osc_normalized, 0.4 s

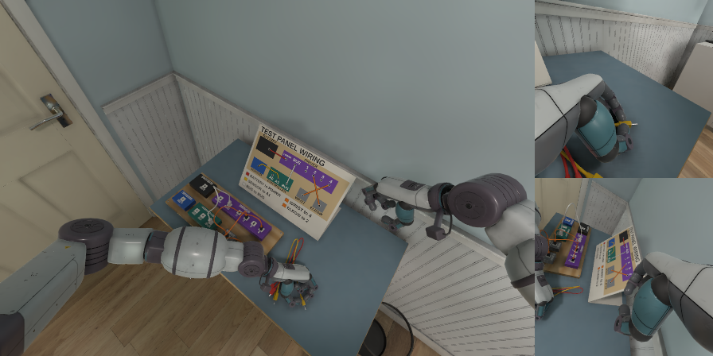R 606 -377 337, 0 0 -100, 77 64 0, 10, tips 24 37 134, 26 80 135, 8 54 93. L 431 -242 0, -48 -39 -78, -59 80 -4, 0, tips 26 -41 133, 28 -67 135, 9 -54 90. Base. Camera 233 -125 910, 60 9 -80, 18 -98 3

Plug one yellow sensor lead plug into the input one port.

[0.000, 0.000, 0.000, 0.000, 0.000, 0.000, 0.83, 0.000, 0.000, 0.000, 0.000, 0.000, 0.000, 0.000, 0.000, 0.000, 0.000, 0.000, 0.000, 0.000, 0.000, 0.000, 1.00, 0.001, -0.007, -0.003, 0.000, 0.000, 0.000, 0.000, -0.002, -0.027, 0.000, 0.000, 0.000]
